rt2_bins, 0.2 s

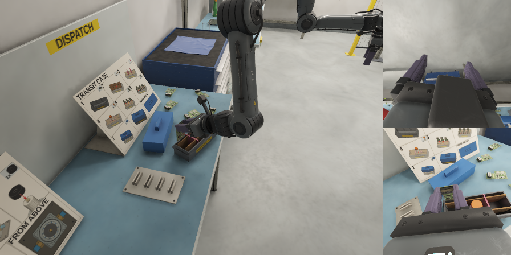R -130 -595 146, -87 11 -47, 14 99 -2, 30. L 461 363 176, 0 0 -100, 0 -100 0, 94. Base. Camera 251 -1174 708, -39 66 -64, 86 50 -1

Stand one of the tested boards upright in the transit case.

0 128 128 124 128 128 128 189 128 128 128 128 128 128 0 128 128 128
